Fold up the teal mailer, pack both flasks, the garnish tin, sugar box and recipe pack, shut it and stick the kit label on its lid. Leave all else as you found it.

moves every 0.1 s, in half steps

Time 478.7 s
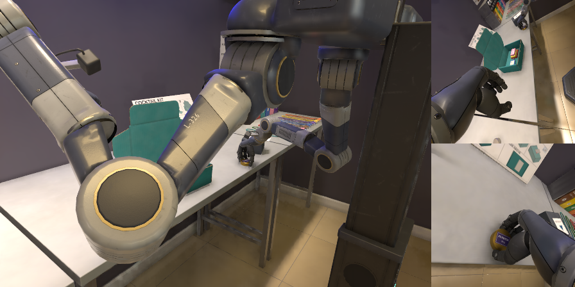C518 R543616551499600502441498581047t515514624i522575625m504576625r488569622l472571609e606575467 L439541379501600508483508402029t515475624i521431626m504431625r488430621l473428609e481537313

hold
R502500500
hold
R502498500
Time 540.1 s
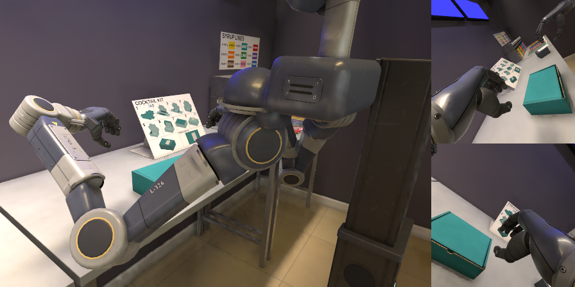C518 R504560483455584531431446548038t515522624i521573625m504576625r487573622l472575609e578596483 L428556436516582555477558421030t515476624i521431625m504430625r488430622l472427609e460572347

R515478506503498506500t500502500i500499500m500499500 L496482500498494502500e493494505
R510488503t500508498i500496499m500497499 L500490500
Rt500499500i501500500m500497500
hold
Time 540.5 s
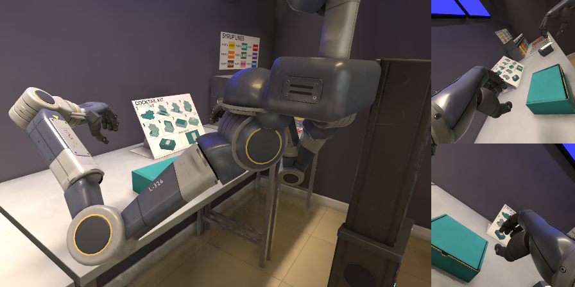C518 R506557484453582532432443546030t515527623i521570625m504573625r487573622l472575609e578596484 L428553436514582555479557420030t515476624i521430625m504431625r488430622l472428609e459571348

hold
B500499500
B496492500
B489480501
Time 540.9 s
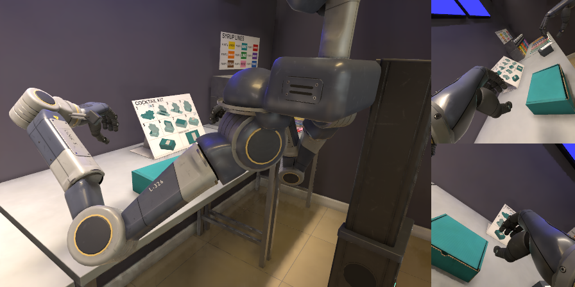C518 R507557485453582532432443546035t515522624i521572626m504572625r487573622l472575609e580596485 L428554437514582555479557420030t515476624i521430625m504431625r488430622l472428609e461571348

B483466501
B478456501
L513494505 B475451501
L504498502500500500500 B475452501
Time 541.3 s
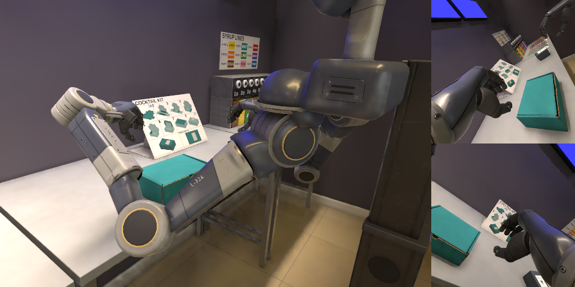C518 R526557492452582532432443546035t515522624i521572626m504572625r487573622l472575609e598596491 L448553444513583555479556420030t515476624i521430625m504431625r488430622l472428609e479571355

B478457501
B484467501
B491481501
hold
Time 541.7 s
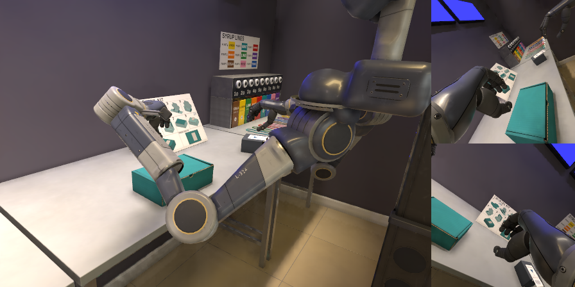C518 R542557499452582531432443546035t515522624i521572626m504572625r487573622l472575609e613596498 L463553450513583555479556420030t515476624i521430625m504431625r488430622l472428609e494571361

hold
hold
hold
hold
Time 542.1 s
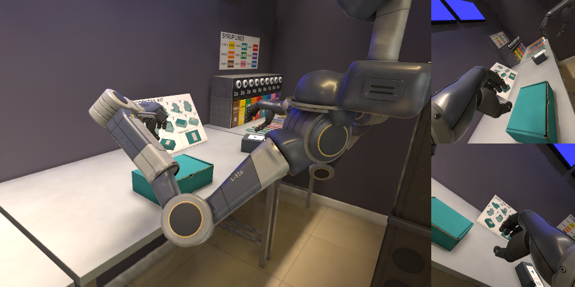C518 R539557497453582532432443546035t515522624i521572626m504572625r487573622l472575609e612596498 L461554449514582555480557420030t515476624i521430625m504431625r488430622l472428609e494571361

hold
hold
hold
hold
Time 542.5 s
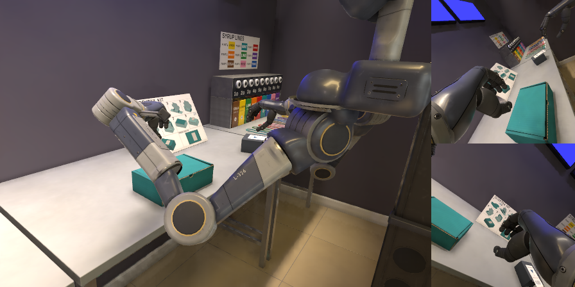C518 R541557498453582531432443546035t515522624i521572626m504572625r487573622l472575609e613596498 L462553449514582555479557420030t515476624i521430625m504431625r488430622l472428609e494571361

hold
R508500517504498504500
R514500536507496511500t500501500i500499500r500499500l500499500
R518502554508496515500m500499500
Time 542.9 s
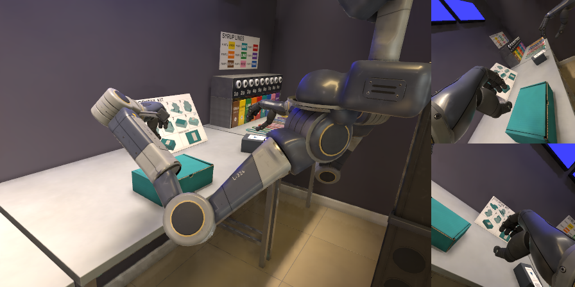C518 R541557502449580533433440543035t515522624i521572626m504572625r487572622l472574609e619599493 L462553449514582555479557420030t515476624i521430625m504431625r488430622l472428609e494571361

R521502565510494519500m500501500l500499500
R521502571512494521500m500499500
R520500573514496522500i500499500m500501500r500499500l500499500
R520500575514496522500m500498500
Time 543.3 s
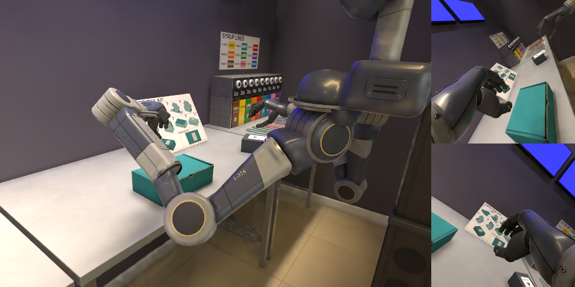C518 R545557517437569536441427535033t515523624i521571626m504572625r487571622l472573609e630606469 L462553449514582555479557420030t515476624i521430625m504431625r488430622l472428609e494571361

R520502575512494521500m500501500
R522502575512494523500t500505499i499497499m500499500
R522502573514494524500t500501500i500499500m500501500r500499500l500499500
R523502571514494522500t500504500i500498500m500499500
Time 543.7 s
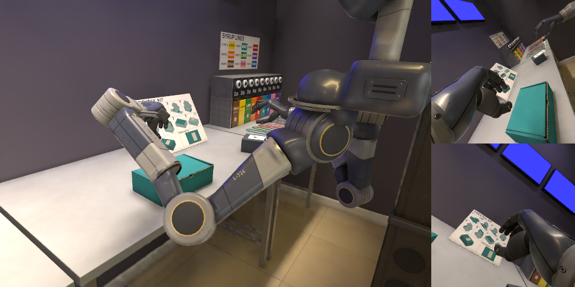C518 R548557533425554539453416526030t515525624i521568625m504571625r487571622l472573609e629607463 L462553449514582555479557420030t515476624i521430625m504431625r488430622l472428609e494571361

R523502569512496519500t500499500i500501500m500498500
R531506566510496517500i500501500
R542512561507494513500
R550516556505494511500
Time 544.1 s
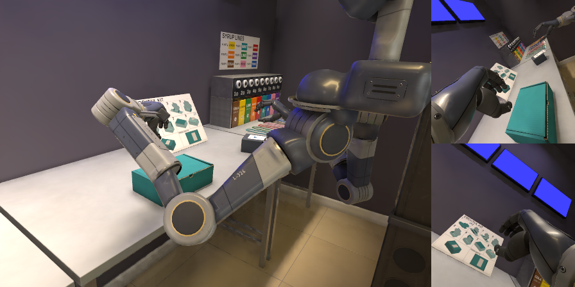C518 R554558548418541540463409518030t515525624i521569625m504569625r487570622l472572609e631606468 L462553449514582555479557420030t515476624i521430625m504431625r488430622l472428609e494571361

R553516550505494511500e522494524
R555516548503496508500
R555518548503496508500
R553518550503494508500
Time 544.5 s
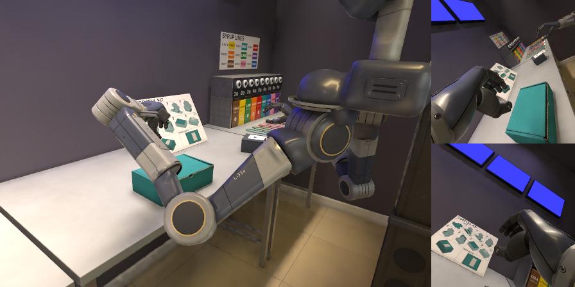C518 R566562559414534538469406514030t515524624i521569625m504569625r487570622l472572609e635605473 L462553449514582555479557420030t515476624i521430625m504431625r488430622l472428609e494571361

R553518552503494508500
R553518550503494508500
R553518550503494508500
R553518550503496506500
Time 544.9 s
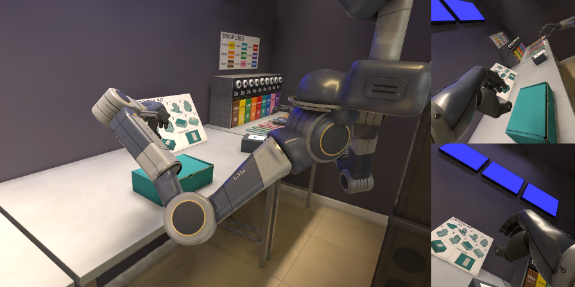C518 R577566571410528534474404510030t515524624i521569625m504569625r487570622l472572609e639602482 L462553450514582555479557420030t515476624i521430625m504431625r488430622l472428609e494571361

R553518552503496506500e523478547
R553518552503494508500
R553520550503494508500
R547518545503496506500
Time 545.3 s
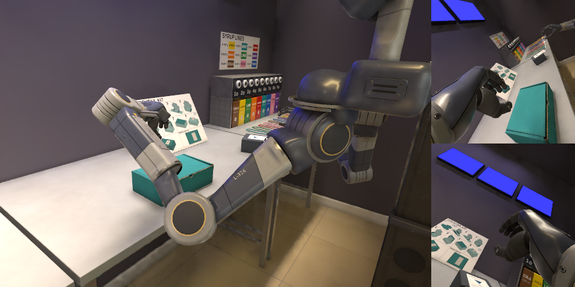C518 R588570582407521531480402507030t515524624i521569625m504569625r487570622l472572609e643597493 L462553450514582555479557420030t515476624i521430625m504431625r488430622l472428609e494571361

R540514539501498506500
R531508528502498504500
R522506518502498502500
R511502507
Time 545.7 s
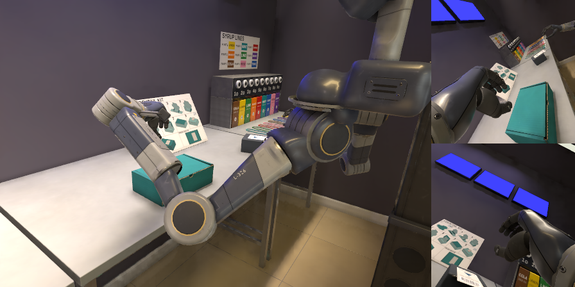C518 R595572589406517530483402505030t515524624i521569625m504569625r487570622l472572609e645592500 L462553450514582555479557420030t515476624i521430625m504431625r488430622l472428609e494571361

hold
hold
hold
hold
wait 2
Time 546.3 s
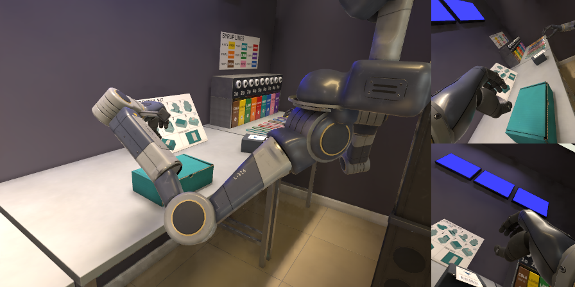C518 R596572589406518530483402505030t515524624i521569625m504569625r487570622l472572609e645592501 L462553450514582555479557420030t515476624i521430625m504431625r488430622l472428609e494571361

R500502496e506502501 L502502498
R500514496e506514501 L502514498e500514502
R500528498e502530502 L500530498e500530502
R500542498e498540502 L500544498e500542500
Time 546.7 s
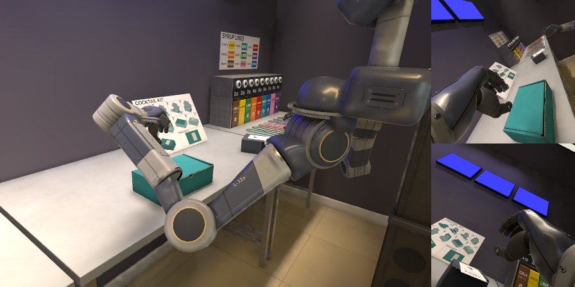C518 R596577589406518530483402505030t515524624i521569625m504569625r487570622l472572609e646595500 L462558450514582555479557420030t515476624i521430625m504431625r488430622l472428609e495574361

R500552498e498542502 L500552498e504548500
R500546498e498540502 L502546498e502544500
R500538498e500540502 L502538498e498538502
R502536498e500540502 L502536496e498538502
